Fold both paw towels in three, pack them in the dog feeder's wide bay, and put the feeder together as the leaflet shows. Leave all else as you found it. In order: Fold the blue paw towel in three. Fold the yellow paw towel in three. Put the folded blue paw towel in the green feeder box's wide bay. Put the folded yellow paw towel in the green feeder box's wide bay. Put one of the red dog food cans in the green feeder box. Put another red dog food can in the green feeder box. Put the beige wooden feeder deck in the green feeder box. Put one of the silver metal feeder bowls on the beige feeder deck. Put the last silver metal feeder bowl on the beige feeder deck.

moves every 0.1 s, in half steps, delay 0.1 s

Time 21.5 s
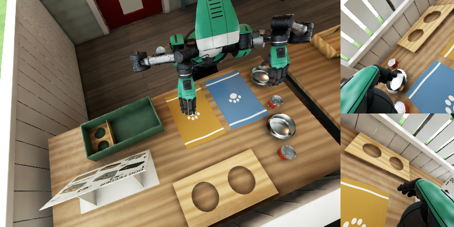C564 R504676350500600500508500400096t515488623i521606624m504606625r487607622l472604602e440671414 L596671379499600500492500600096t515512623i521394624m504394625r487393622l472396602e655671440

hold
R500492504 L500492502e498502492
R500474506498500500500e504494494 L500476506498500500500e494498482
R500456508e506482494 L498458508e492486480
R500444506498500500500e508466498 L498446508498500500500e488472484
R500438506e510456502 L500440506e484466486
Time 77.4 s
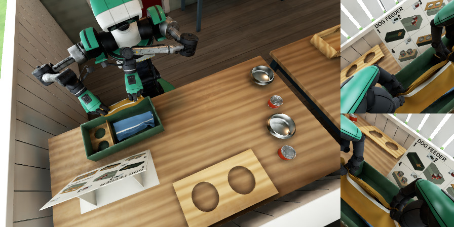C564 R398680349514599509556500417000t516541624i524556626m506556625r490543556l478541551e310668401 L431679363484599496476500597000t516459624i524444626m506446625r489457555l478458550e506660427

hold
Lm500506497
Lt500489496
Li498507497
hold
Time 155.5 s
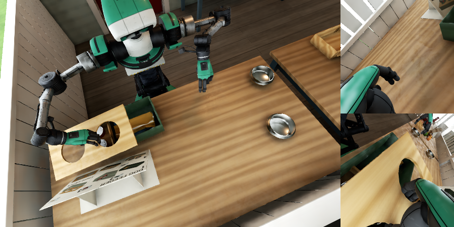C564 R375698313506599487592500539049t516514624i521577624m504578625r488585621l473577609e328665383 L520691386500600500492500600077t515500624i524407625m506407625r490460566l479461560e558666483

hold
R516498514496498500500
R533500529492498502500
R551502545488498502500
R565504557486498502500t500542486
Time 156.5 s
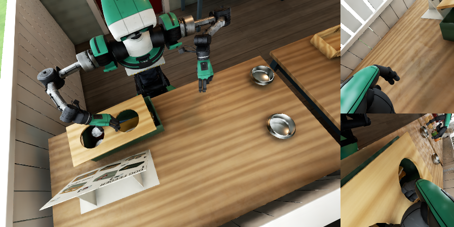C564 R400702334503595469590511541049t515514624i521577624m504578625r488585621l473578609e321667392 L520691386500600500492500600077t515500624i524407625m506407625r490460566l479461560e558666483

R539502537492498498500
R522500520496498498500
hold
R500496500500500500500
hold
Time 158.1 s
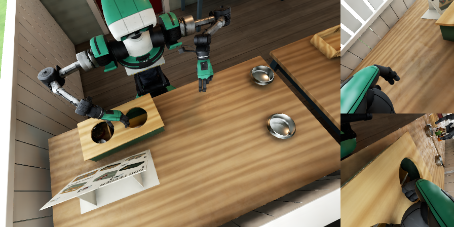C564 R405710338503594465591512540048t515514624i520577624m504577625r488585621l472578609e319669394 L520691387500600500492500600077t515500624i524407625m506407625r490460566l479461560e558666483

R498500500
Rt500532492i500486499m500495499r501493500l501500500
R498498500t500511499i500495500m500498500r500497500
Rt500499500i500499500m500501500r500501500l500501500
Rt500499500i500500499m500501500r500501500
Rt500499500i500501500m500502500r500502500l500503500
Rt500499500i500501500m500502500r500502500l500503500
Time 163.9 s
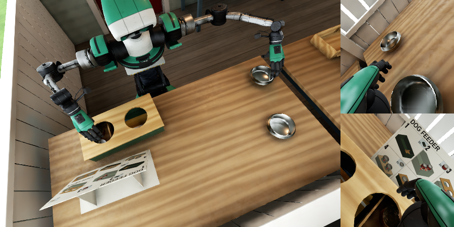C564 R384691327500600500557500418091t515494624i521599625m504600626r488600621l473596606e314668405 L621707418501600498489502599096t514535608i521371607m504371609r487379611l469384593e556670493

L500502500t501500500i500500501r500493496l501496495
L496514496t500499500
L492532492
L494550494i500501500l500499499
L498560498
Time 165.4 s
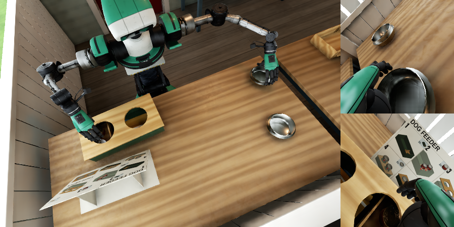C564 R384691327500600500557500418091t515494624i521599625m504600626r488600621l473596606e314668405 L620722416500600498489502599096t515532610i521375612m504375612r487375610l470379588e555671494

Li500506504m500505504r500506504l501505504
Li500505504m500505504r500506504l501504504
Lt500503498i500506504m500505504r500504503l500503503
Lt500503497m500505503r500505503l500503503
Li500501500m500506503r500505503l500504504
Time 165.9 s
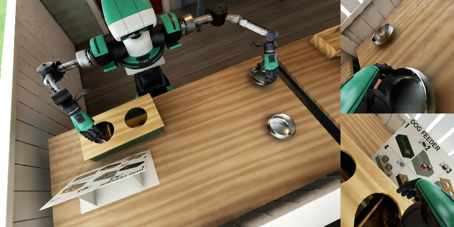C564 R384691327500600500557500418091t515494624i521599625m504600626r488600621l473596606e314668405 L620722416500600498489502599096t515532611i521384618m504383619r488385617l472385594e555671494

Lm500506504r500505503l500505504
Li500499499r500504503l500505504
Lm500505503r500504503l500505504
Li500499500m500507503r500505502l500507504
Lm500508503r500506501l500507504
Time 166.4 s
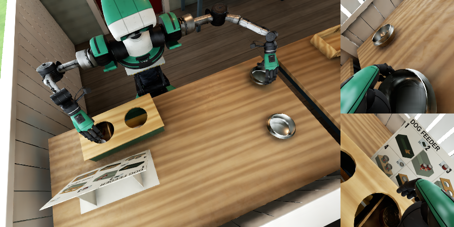C564 R384691327500600500557500418091t515494624i521599625m504600626r488600621l473596606e314668405 L620722416501600497489503599096t515533610i521383617m504386622r488391621l472393600e555671494

Lr500506500l500504502
L500504502m500508502r500499500l500500501
Ll500499500
hold
Ll501503502
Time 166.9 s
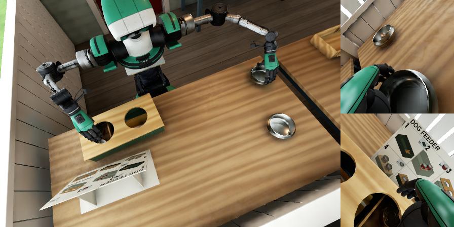C564 R384691327500600500557500418091t515494624i521599625m504600626r488600621l473596606e314668405 L620721416501600497489503599096t515533609i521382617m504389623r487392621l472398604e555671494

Ll501504502
hold
Ll500502501
Lt500495503i500505502m500503500r500501500l499494497
Lt500495504m500503501
hold
Lt500497502m500505502r500499500
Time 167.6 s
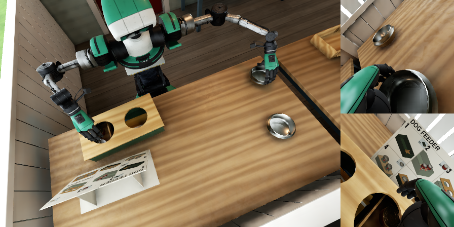C564 R384691327500600500557500418091t515494624i521599625m504600626r488600621l473596606e314668405 L620721416501600497489503599096t515531612i521387619m504388623r487393621l471396602e555671494

Lt500496502i500502501r500501501l501500500
Lm500507502r500501500
Lt500497502m500505501l500501500
Lt500499501i500499500m500501500r500499500l499500500
Lt500501499i500499499m500499499r500498500l499499499
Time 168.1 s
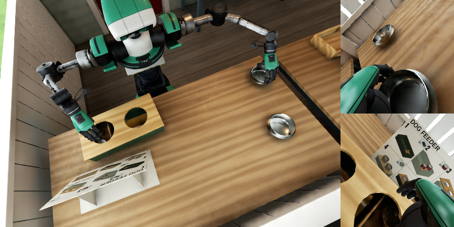C564 R383691327500600500557500418091t515494624i521599625m504600626r488600621l473596606e314668405 L620721416501600497489503599096t515530612i521388620m504388623r487393621l472396602e555671494

Lt500502498i500498498m500498499r500498499l500497499
Li500497498m500498499r500498498l500497498
Lt500502498i500496498m500497499r500497498l500497498
Lt500503496i500492494m500492495r500492495l500493495
Li500489492m500489491r500490493l500490492
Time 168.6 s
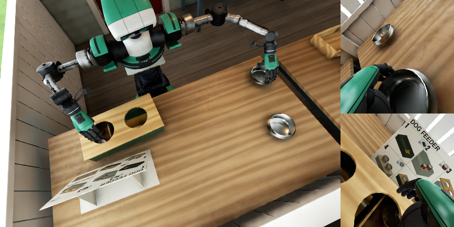C564 R384691327500600500557500418091t515494624i521599625m504600626r488600621l473596606e314668405 L620722416501600498489503599096t515533609i521383617m504386622r487389619l471392600e555671494

Lt500502498i500490493m500484486r500482487l499488489
Lm500489490
Li500497498m500495496r500491493l499493492
L498496506t500499501l499495495
L498494510t500498502i500504503m500503503r500504503l501501501
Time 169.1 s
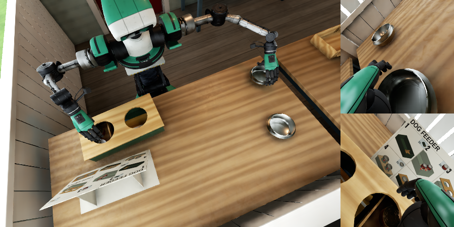C564 R384691327500600500557500418091t515494624i521599625m504600626r488600621l473596606e314668405 L620722416500600498489502599096t515536607i521372609m504370609r487371606l470378587e555671494

L500494508t500495505i500506505m500505505r500505504l501502502
Lm500505505r500505504l501503503
Lt500496504i500505504m500506504r500505504l501502502
Lt500497502i500506504m500506504r500504504
Lt500497502i500506504m500506504r500504504
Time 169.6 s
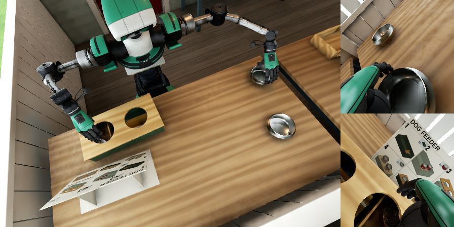C564 R384691327500600500557500418091t515494624i521599625m504600626r488600621l473596606e314668405 L620721418500600498489502599096t515530612i521380615m504378615r487378612l471381590e555671495

Lt500497502i500505504m500505504r500505504l500501502
Lt500497502i500499500m500505504r500506504
Lt500497502i500499499m500505503r500507504l500502502
Lt500496502m500506503r500506504l501504504
Lt500496502m500503501r500506503l501504504
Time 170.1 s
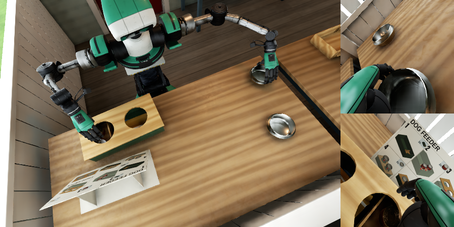C564 R384691327500600500557500418091t515494624i521599625m504600626r488600621l473596606e314668405 L620721418500600498489502599096t515526615i521382616m504385621r487387618l471383592e555671495

Lt500491504i500508504m500504501r500503502l501508507
Lt501479507i499514506m500508501l500508506
Lt501469509i499519507m500512502r500506502
Lt501470508r500505501
Lt500468507i499519506m501514503r500507502l500502502
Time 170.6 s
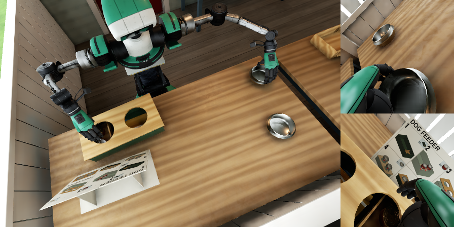C564 R384691327500600500557500418091t515494624i521599625m504600626r488600621l473596606e314668405 L620721418500600498489502599096t516522618i521385618m504386621r487390620l472393600e555671495

hold
Lr501505502
Lt498469507r501506502
hold
L500500500
R500496500 L500494500
R500474500 L500480500
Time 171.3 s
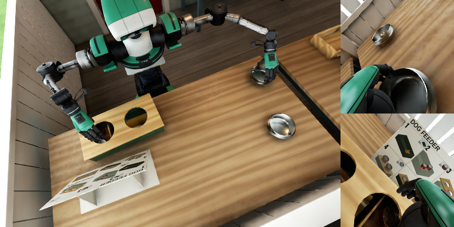C564 R384691327500600500557500418091t515494624i521599625m504600626r488600621l473596606e314668405 L620721418500600498489502599096t516521618i521385618m504386621r487390620l472394601e555671495

R500452500 L496462498t497470506r501507502
R500442502 L480442494
R500446502 L460428485500502500500
R498466502 L437432475
R498488500 L417442468500504500500
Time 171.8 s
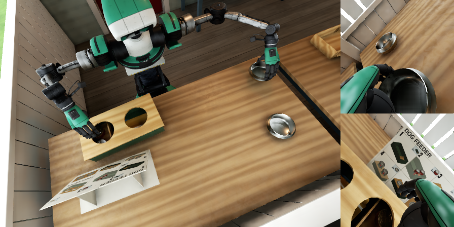C564 R384679328500600500557500418091t515494624i521599625m504600626r488600621l473596606e316667401 L612706414501600498490502599096t516521619i521384618m504386621r487390620l472394601e554670498

L407450466t496472506i499520507m501515503r501508502e491506522
L407452464500504502500
L405454464500506502500
R500498500 L403458464
L403462462500504500500
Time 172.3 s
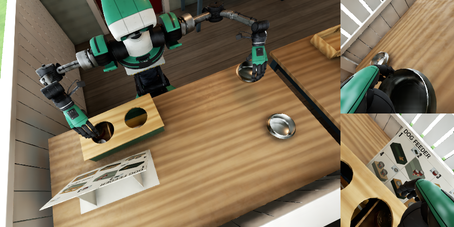C564 R384678327500600500557500418091t515494624i521599625m504600626r488600621l473596606e316667401 L589695406501600498494502600096t516521619i521384619m504386621r487390620l472394601e552671502

L401464462500504500500
L401470462500506502500t495472506i499520506m502515503
L399476462500506502500
L399486460
L397492460500504500500
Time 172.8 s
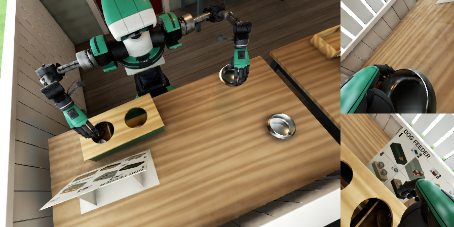C564 R384678327500600500557500418091t515494624i521599625m504600626r488600621l473596606e316667400 L560687394501600499498501600096t514522618i522385619m504386622r488390620l472394601e554669498

L397496462500506500500t497473506
L397498462
L397498460498504502500
L397498460498506502500
L397500462500506500500e516488430
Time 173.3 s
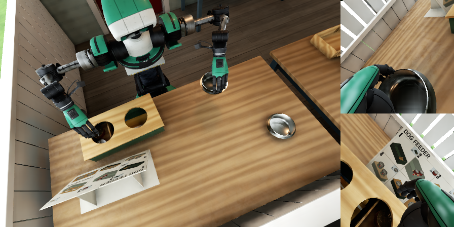C564 R384678327500600500557500418091t515494624i521599625m504600626r488600621l473596606e316667400 L532687383500600498502502600096t514522618i522385619m504386622r488390620l472394601e558667485

L397498462500504500500t498473506e512482420
L397498460498504500500e506478416
L397500460500504500500e502482410
L397498460500506500500t499474506r501509502e494480404
L397498462e484478400
